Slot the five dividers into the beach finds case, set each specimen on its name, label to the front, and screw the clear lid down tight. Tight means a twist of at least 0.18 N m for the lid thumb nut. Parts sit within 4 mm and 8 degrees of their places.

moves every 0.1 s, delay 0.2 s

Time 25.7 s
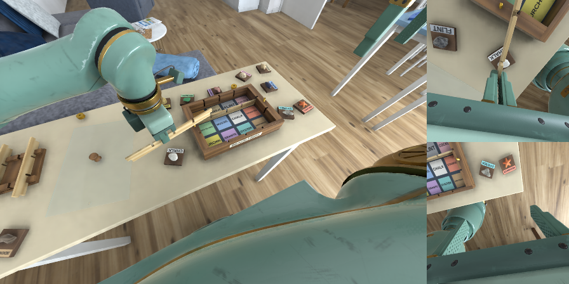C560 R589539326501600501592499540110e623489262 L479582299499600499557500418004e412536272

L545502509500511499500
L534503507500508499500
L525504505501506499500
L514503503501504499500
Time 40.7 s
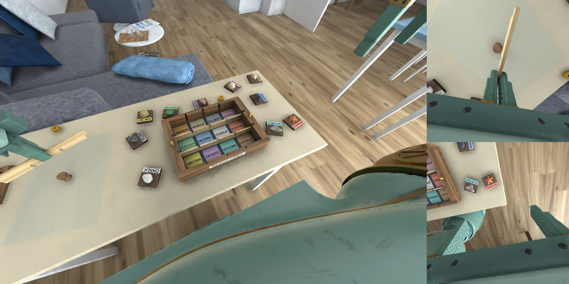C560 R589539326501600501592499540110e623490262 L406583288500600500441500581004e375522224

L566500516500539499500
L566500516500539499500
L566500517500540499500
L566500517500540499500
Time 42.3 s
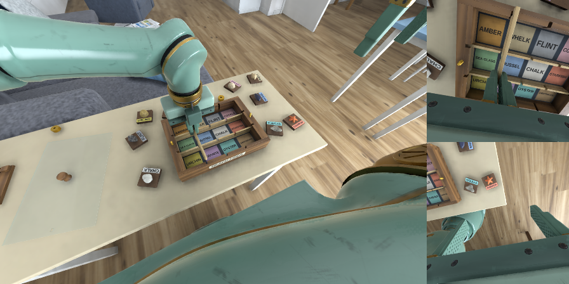C560 R589539326501600501592499540110e623489261 L490590307500600499592500539004e426520277

hold
L498501500502500501500
L496502500503500501500
L496504500
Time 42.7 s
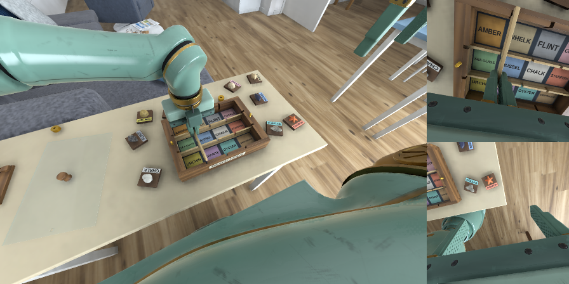C560 R589539326501600501592499540110e623490261 L490591308500600501592500540004e426520276

L499505499
L501504497
L502502495
L501503496499500500500
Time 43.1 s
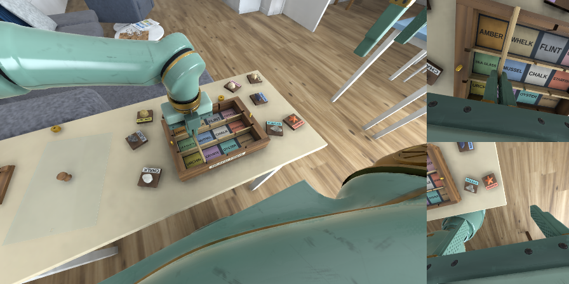C560 R589539326501600501592499540110e623489261 L489593307499600502592500540004e425520276

L501506498497500499500
L501509499497500499500
L501509500
L502505500
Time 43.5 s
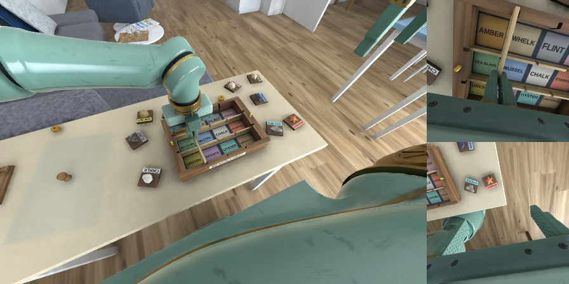C560 R589539326501600501592499540110e623489261 L489595307500600500592500540004e425522277

L503502500
L503501501
L503501501
L504502501
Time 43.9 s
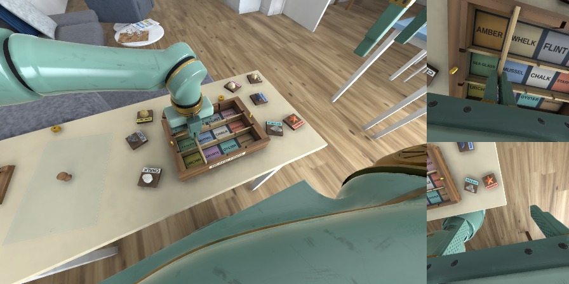C560 R589539326501600501592499540110e623490262 L490596308500600500592500540004e426523277

hold
L502501500
L500501499
L499501499
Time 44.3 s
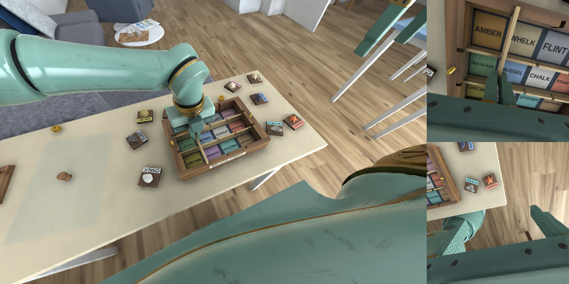C560 R589539326501600501592499540110e623490262 L491597308500600499592501540004e427523278

L498502499
L499502499
L500502500
L500502500
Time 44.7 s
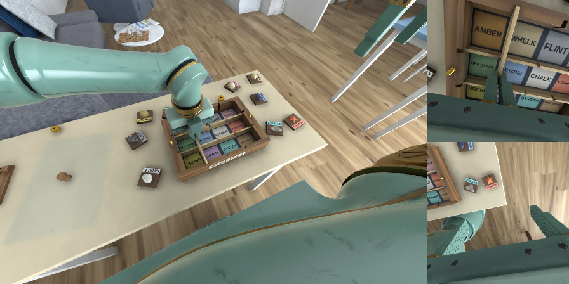C560 R589539326501600501592499540110e623490262 L490597307500600500592500540004e426524277

hold
hold
hold
L500502501
L499504502
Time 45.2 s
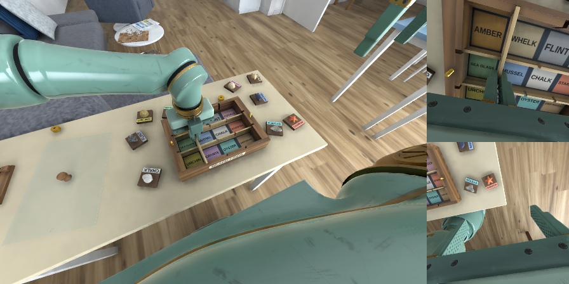C560 R589539326501600501592499540110e623490262 L490598308500600499592500540004e426524278

L500503500
L501501498
L501501496
L502502496
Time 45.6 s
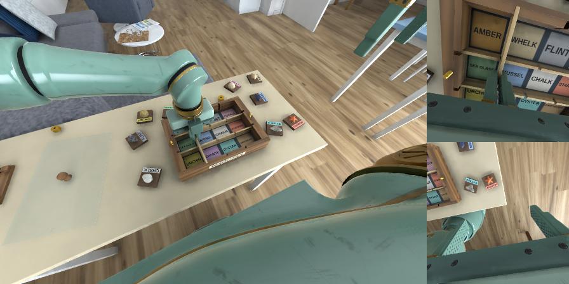C560 R589539326501600501592499540110e623490262 L490599308500600500592500540004e427525278

L501503498
L500505500
L499504501
L499502501
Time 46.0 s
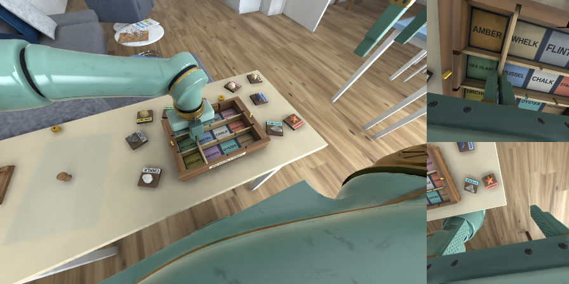C560 R589539326501600501592499540110e623490262 L491600308500600499592500540005e427526278

L500501499
L501502496
L501504497
L501505499
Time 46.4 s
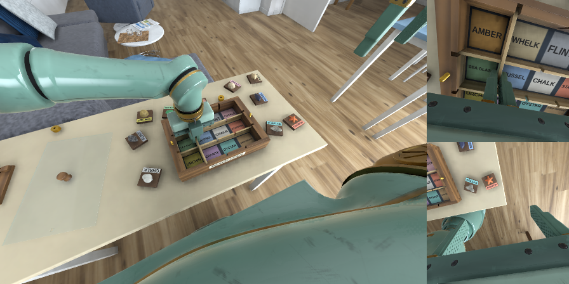C560 R589539326501600501592499540110e623489261 L490601308500600500592500540004e427526278

L500505499
hold
L500502499
hold
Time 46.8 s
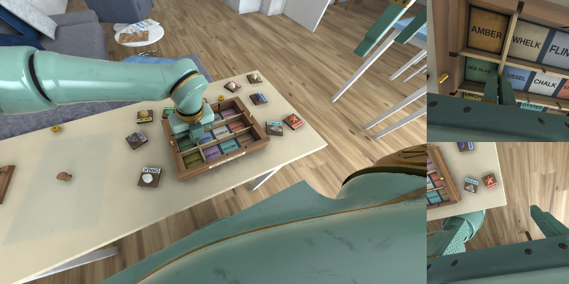C560 R589539326501600501592499540110e623490262 L490602308500600500592500540004e427527278

L500502499499500500518
hold
hold
hold
L500497499
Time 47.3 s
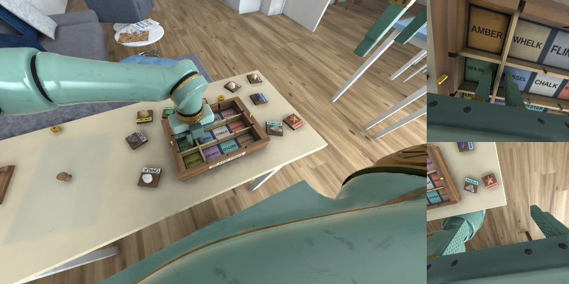C560 R589539326501600501592499540110e623489261 L490603307500600499592500540022e427527278

L500483500
L499468500500498500500
L494463498500485500500
L486466495500469500508
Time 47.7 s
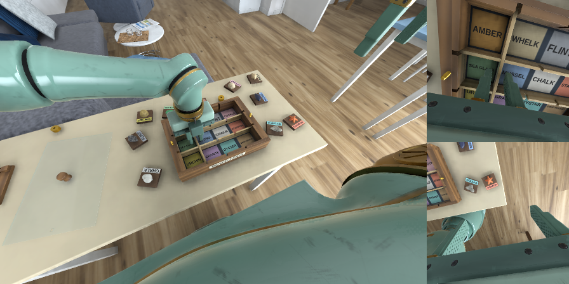C560 R589539326501600501592499540110e623489261 L490596307500600499591500541022e426523277

L473473491500457500500
L460480487500450500500e460496481
L454487485500448500500
L451493484500447500500
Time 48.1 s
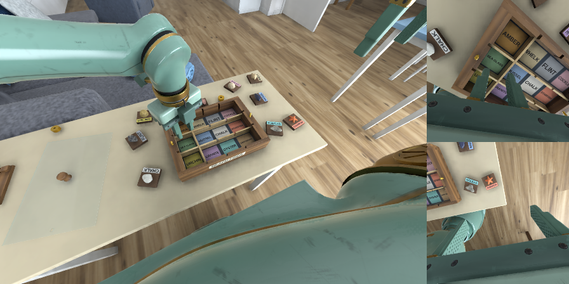C560 R589539326500600501592499540110e623490261 L480585304500600500555500584030e415518272

L451497484500447500500
L450499484500447500500
L450500484500447500500
L451500484499447500500
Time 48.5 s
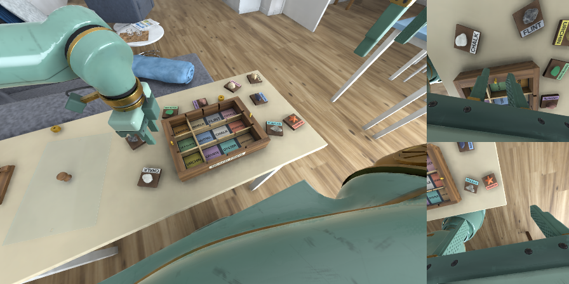C560 R589539326500600501592499540110e623490261 L459582298501600501481500598030e397520259

L451500484499447500500
L451500484499447501500
L451501484499447501500
L450501484500447501500
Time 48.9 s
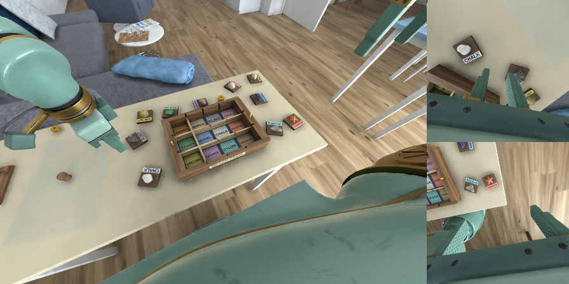C560 R589539326500600501592499540110e623490261 L438582292501600500417501556030e383523243

L450501484500447501500
L450500484500447500500
L450500484499447500500
L450500484499447500500
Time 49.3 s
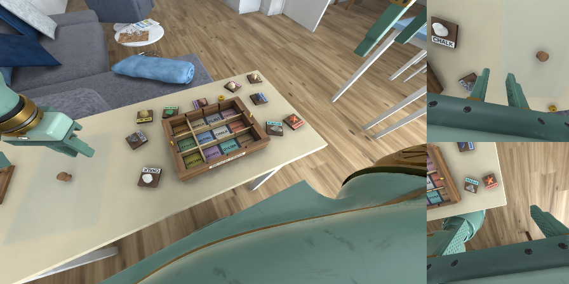C560 R589539326500600501592499540110e623490262 L417582286501600501402501482030e375527226

L451501484499447501500
L450501484499446501500
L451500485500447501500
L451500485500448501500
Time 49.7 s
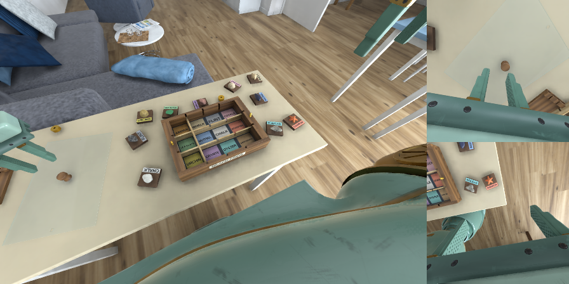C560 R589539326501600501592499540110e623490262 L396583280501600500443500418030e371531211

L450500484500447501500
L451500484500447500500
L451500484500448500500
L451500485500448501500e501499487
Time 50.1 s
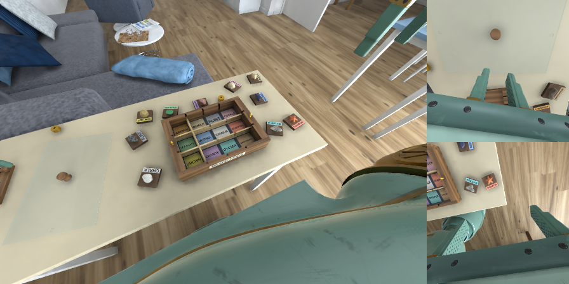C560 R589539326501600501592499540110e623490262 L375582274501600501518500402030e371533200

L451500485499448501500
L451501484500447501500
L451504484500447501500
L451507485500448501500
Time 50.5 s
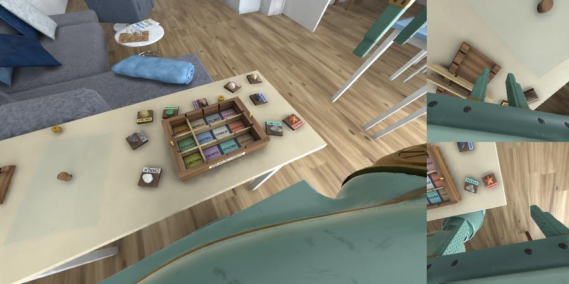C560 R589539326501600501592499540110e623490262 L354583267500600500582500442030e371534196

L457512487500451500500
L465516489500456501500
L476519493500465501500
L487519497500475501500
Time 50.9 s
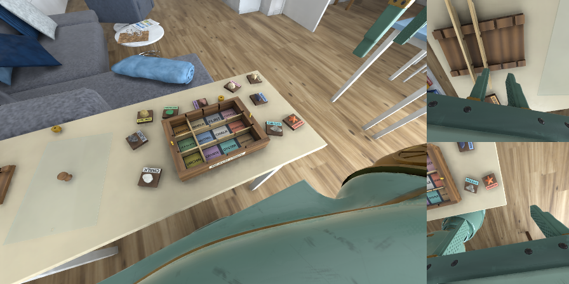C560 R589539326501600501592499540110e623490262 L336588262501600500599499510030e371536198

L495513499500486501500
hold
hold
hold
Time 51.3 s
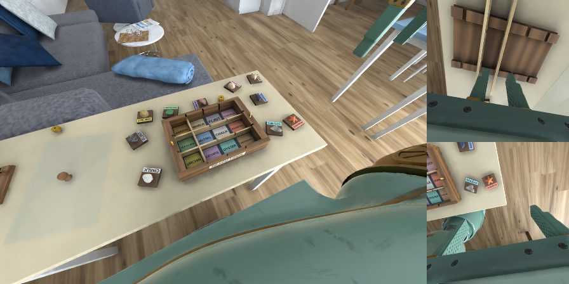C560 R589539326501600501592499540110e623490262 L332594261500600500594500534030e371537199

hold
hold
hold
L501499501
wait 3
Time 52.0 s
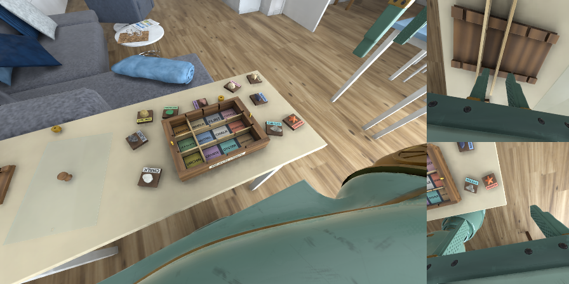C560 R589539326501600501592499540110e623490262 L333593261500600500594500534030e371537199

L495506511
L491513520
L492517519
L496517510499500500500
L499515503
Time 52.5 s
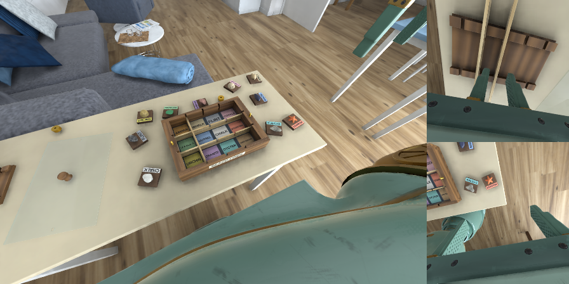C560 R589539326501600501592499540110e623490262 L330597267500600500594500534030e371539207

L499512501
L500507500
hold
hold
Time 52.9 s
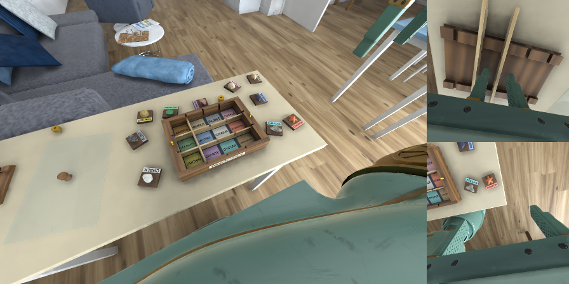C560 R589539326501600501592499540110e623490262 L330603269500600499594500534030e371541210

hold
L500500499500500500470
hold
hold
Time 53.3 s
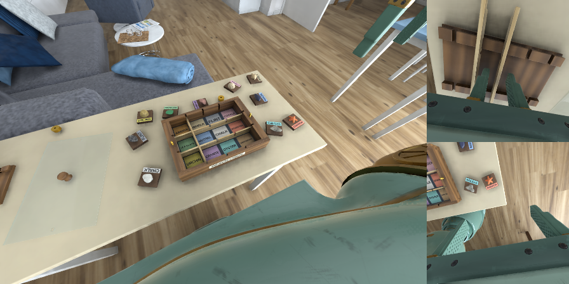C560 R589539326501600501592499540110e623490262 L330603268500600499594500534030e371541209

L500499500
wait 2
L500497500
L500492500
L500485499
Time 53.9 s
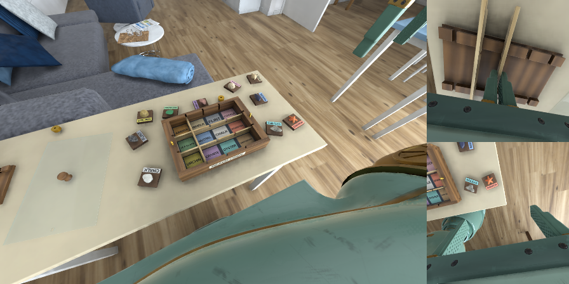C560 R589539326501600501592499540110e623490262 L330603268500600499594500534004e371541209

L500477499
L501479499
L501489500
hold
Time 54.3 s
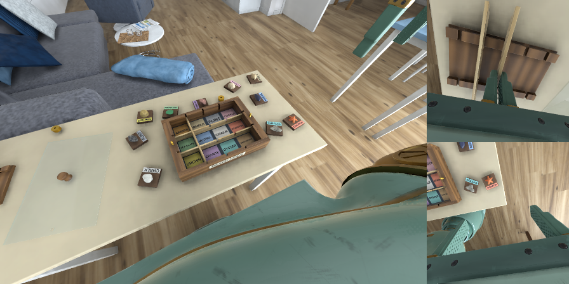C560 R589539326501600501592499540110e623490262 L330596268500600499594500534004e371538209

hold
hold
L500492500
L502484501501501500500
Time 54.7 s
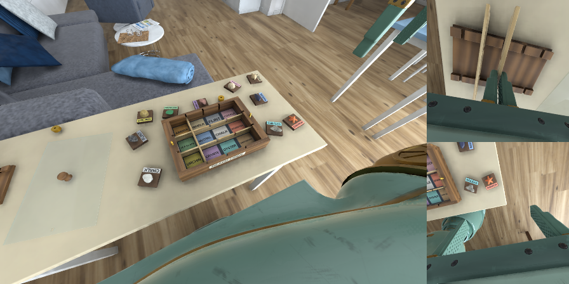C560 R589539326501600501592499540110e623490262 L330595268500600499594500534004e371538209

L510478502500507500500
L521477505500514500500e499488493
L538480510500522500500
L554486514500528499500
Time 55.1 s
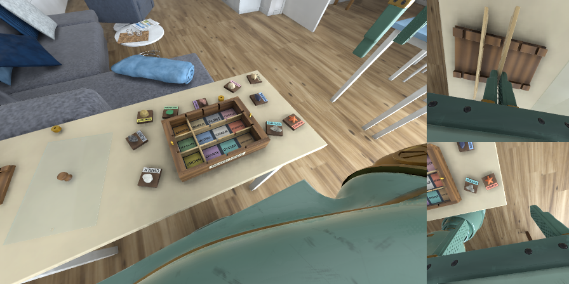C560 R589539326501600501592499540110e623490262 L332588269500600499596501527004e371535207

L564492517500532499500
L566497518500533499500
L567499518500533499500
L568500518499533499500
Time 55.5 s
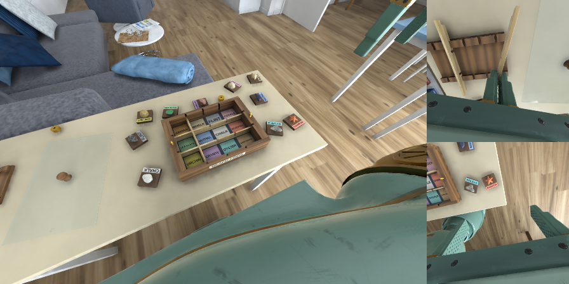C560 R589539326501600501592499540110e623489262 L355583275499600500599501486004e371533204

L567500518499533499500
L568500519500533499500e502497526
L568500519500533498500e504495532
L567500518500533499500
